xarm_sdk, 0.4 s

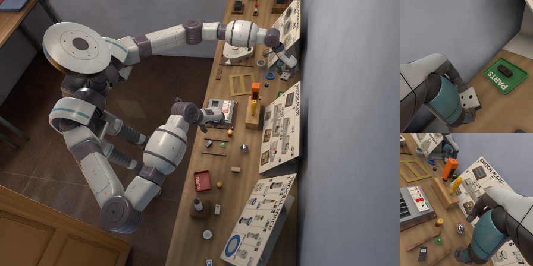R 642 -48 256, 0 0 -100, 84 55 0, 42, tips 21 15 153, 21 100 155, 8 54 93. L 977 471 80, 0 0 -100, -95 31 0, 22, tips 21 -28 153, 22 -87 154, 9 -54 81. Base. Camera 845 -699 1335, -21 48 -85, 97 20 -13
right.set_servo_cartesian([641.5, -47.9, 255.7, 180.0, -0.2, 123.2])
right.set_gripper_position(297)
right.move_thumb(21.0, 15.3, 152.8)
right.move_index(21.1, 100.2, 154.5)
right.move_middle(8.5, 54.4, 92.9)
left.set_servo_cartesian([976.7, 470.5, 80.2, -179.7, 0.0, -107.9])
left.set_gripper_position(159)
left.move_thumb(21.2, -27.8, 152.6)
left.move_index(22.4, -86.6, 154.3)
left.move_middle(8.7, -54.4, 80.9)
base.move(0.0, 0.0, 0.0)

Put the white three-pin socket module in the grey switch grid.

right.set_servo_cartesian([641.8, -47.7, 255.8, 180.0, -0.2, 123.2])
right.set_gripper_position(301)
right.move_index(21.8, 100.6, 154.1)
right.move_middle(8.4, 54.4, 93.0)
left.set_servo_cartesian([975.6, 469.6, 84.4, -179.8, 0.0, -107.9])
left.set_gripper_position(52)
left.move_thumb(23.1, -49.8, 147.5)
left.move_index(25.3, -65.2, 149.0)
left.move_middle(8.8, -55.4, 78.3)
base.move(0.0, 0.1, 0.0)
